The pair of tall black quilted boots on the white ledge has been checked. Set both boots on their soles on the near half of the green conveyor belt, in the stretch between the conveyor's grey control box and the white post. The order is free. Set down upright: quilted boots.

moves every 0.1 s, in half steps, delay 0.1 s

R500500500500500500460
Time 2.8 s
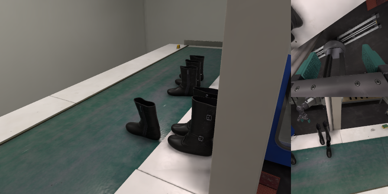C524 R611587470501600501580499559094e618538446

R496500498503500503460
R492500497510502507460
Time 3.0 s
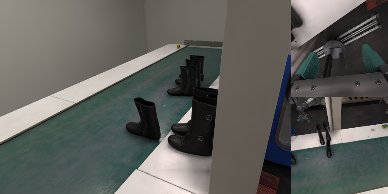C524 R611587470500600501580499559094e618538445

R486498494517504512500
R482494492523504517500
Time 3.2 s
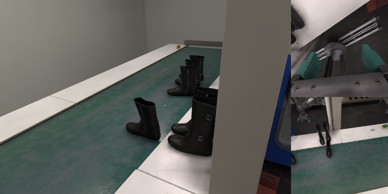C524 R610587469497600505581499559091e618538444

R478492491527504521460
R476488489527504521464
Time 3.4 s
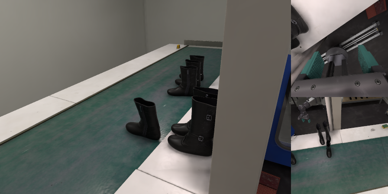C524 R608586469491599513582499557073e619538440

R476484489529504520500
R478480491529504520500
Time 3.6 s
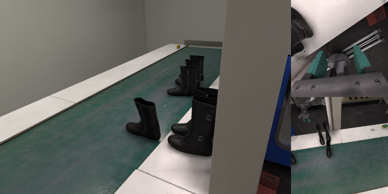C524 R606585468485596523583500556055e620538434

R478478491529504520500
R478474491529504520500
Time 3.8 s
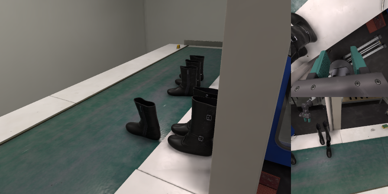C524 R603582466478591535584500554042e621538425

R481474491528504518500
R485476492522502515500
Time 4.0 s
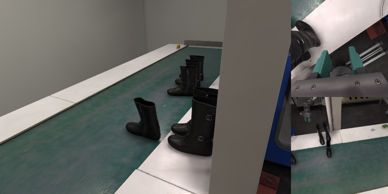C524 R601580465473585544585500553042e622538420

R489484494515502511500
hold
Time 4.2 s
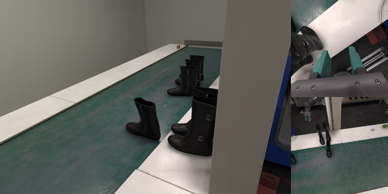C524 R599578465470582549585500553042e622538417

hold
hold
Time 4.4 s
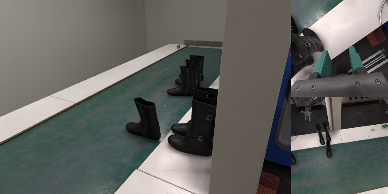C524 R599577465469581550585500553042e622538417

R500500500 B500499501
B502496506
B505489516
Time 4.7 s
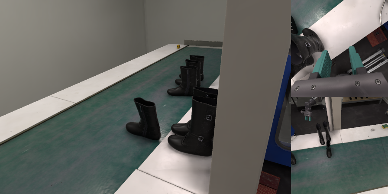C524 R599577465469581550585500553042e622538417

B508480529
B510471540
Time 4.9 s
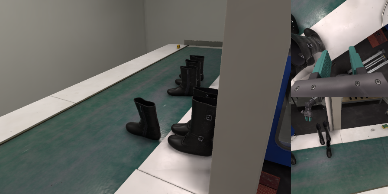C524 R596577465468581549583500555042e621538418

B512464549
B514457558
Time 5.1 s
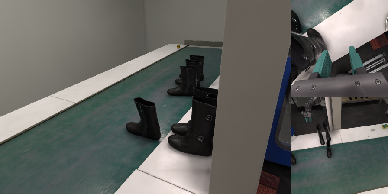C524 R591577467465581547580500560042e619538420

B514450566
B512444572
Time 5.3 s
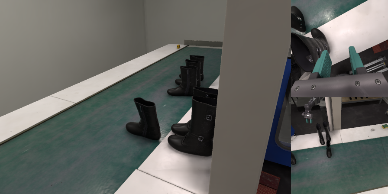C524 R582577469460581542572500569042e615538427

B510440576
B507437579
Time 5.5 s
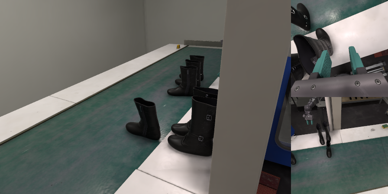C524 R577577469456581539566500575042e614538429

B503436580
B500437579
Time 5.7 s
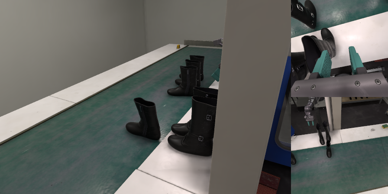C524 R571578469452581533557500582042e611538433

B496438577
B493442574
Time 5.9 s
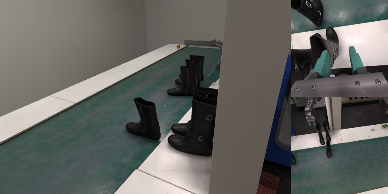C524 R565578465448581526544500590042e610538437

B491447569
B489455560
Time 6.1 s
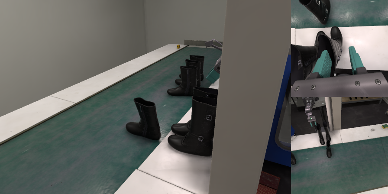C524 R563577463445581522537500593042e610538438

B488461553
B489469544
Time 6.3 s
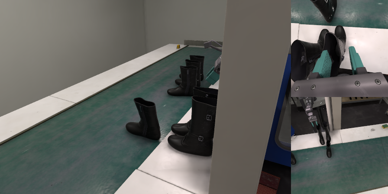C524 R561577458443581516527500596042e611538438

B491477532
B494485521
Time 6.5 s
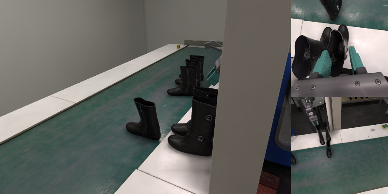C524 R561577456443581513523500597042e611538438

B497494510
hold
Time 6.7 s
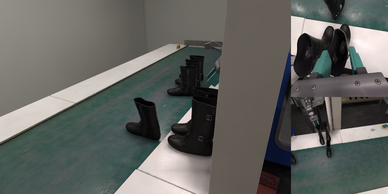C524 R561577455442581512520500598042e612538438

hold
hold
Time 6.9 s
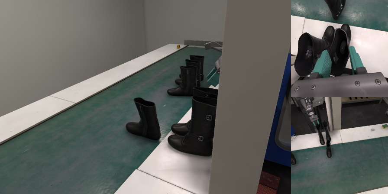C524 R561577454442581512520500598042e612538438

hold
hold
